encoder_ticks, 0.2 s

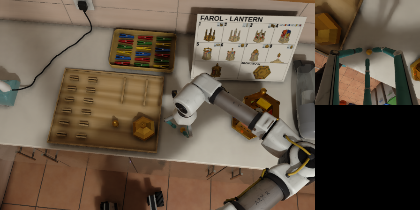R joints 80 71 -90 110 -97 82 -37, 430 -312 951, 0 0 -100, -24 -97 0, 38, tips 0 -26 200, 22 12 199, -22 12 199. Torso joints 436. Base. Camera 124 -166 2041, 36 -6 -93, -17 -99 0
2957,2853,1029,3296,945,2984,1631,38,0,-26,200,22,12,199,-22,12,199,436,0,0,2048

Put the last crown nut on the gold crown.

2951,2857,1026,3294,942,2976,1626,38,0,-25,199,22,12,199,-22,12,199,436,0,0,2048
